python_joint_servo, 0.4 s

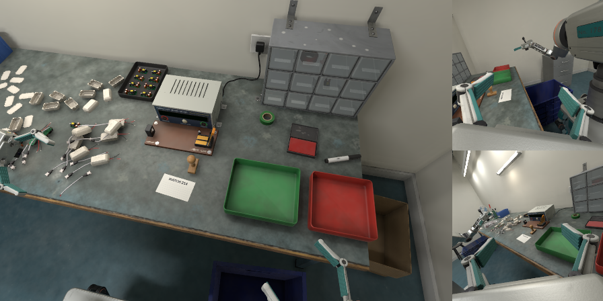R joints -11 48 66 101 -78 101 -80, 430 -572 253, 69 72 -9, 70 -69 -15, 144. L joints 52 36 -20 98 -81 100 -110, 529 136 227, -25 -97 -7, -91 25 -34, 144. Torso joints 172. Camera 349 -462 819, 49 13 -86, 21 -98 -3
right.servo_j([-0.198, 0.831, 1.152, 1.759, -1.366, 1.762, -1.394])
right.gripper.move(0.144)
left.servo_j([0.906, 0.624, -0.348, 1.717, -1.421, 1.747, -1.924])
left.gripper.move(0.144)
torso.move(0.172)

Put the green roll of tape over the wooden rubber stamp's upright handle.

right.servo_j([-0.186, 0.808, 1.231, 1.787, -1.282, 1.752, -1.429])
left.servo_j([0.996, 0.695, -0.356, 1.826, -1.337, 1.656, -1.885])
torso.move(0.130)
